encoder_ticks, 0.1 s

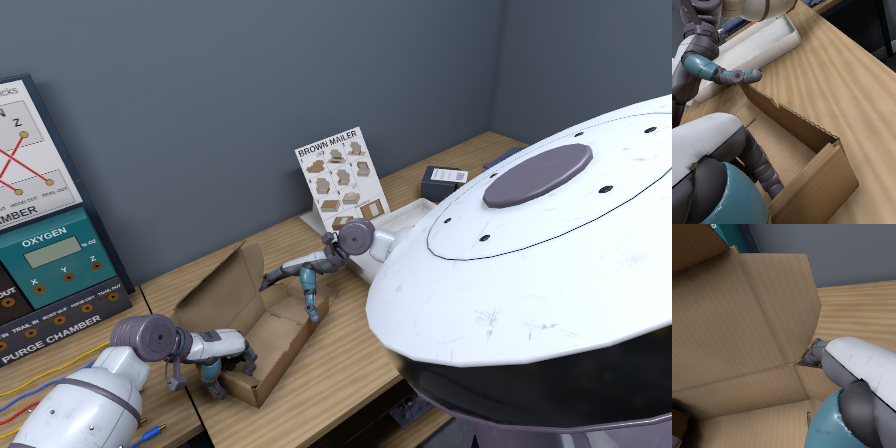R joints 62 38 -37 99 79 -60 36, 723 -55 54, -32 70 -64, 94 29 -16, 119, tips 22 -37 135, 30 154 136, 6 153 138. L joints 77 49 -59 108 87 -65 -33, 641 118 23, -1 -1 -100, -17 99 0, 29, tips 22 -23 154, 22 -90 155, 9 -55 91. Torso joints 454. Base. Camera 16 202 808, 70 -42 -57, -56 -82 -9
2749,2478,1624,3170,2951,1363,2457,119,22,-37,135,30,154,136,6,153,138,2919,2610,1376,3276,3033,1311,1674,29,22,-23,154,22,-90,155,9,-55,91,454,0,0,2048

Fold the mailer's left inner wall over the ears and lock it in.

2744,2478,1629,3168,2953,1376,2440,119,22,-35,137,30,152,137,6,151,139,2919,2608,1373,3273,3031,1309,1673,28,22,-24,153,22,-90,154,9,-55,91,454,0,0,2048
